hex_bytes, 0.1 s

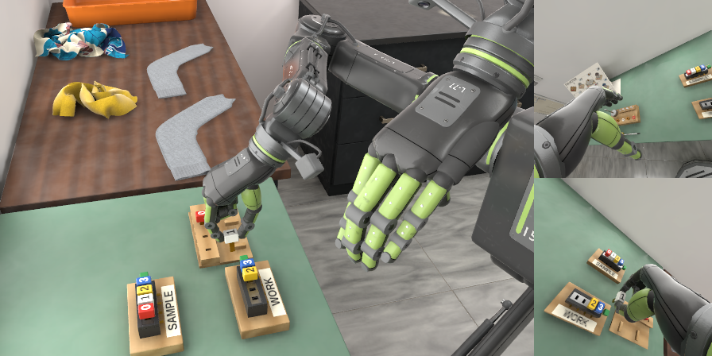R -46 533 593, 0 100 0, -97 0 -24, 7, tips 15 33 124, 15 64 125, 7 45 63, -10 41 56, -22 42 51. L 125 305 364, 0 100 0, 83 0 56, 96, tips 15 12 123, 21 -106 124, 4 -106 125, -13 -107 122, -28 -104 102. Base. Camera 649, 1 59 81, 100 -1 0

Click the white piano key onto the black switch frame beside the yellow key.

8E57A782C800800800FFF8008008008008008008008008008058167F6800800800800800800800800800000800800800800800800800800800800800800800800800800800800
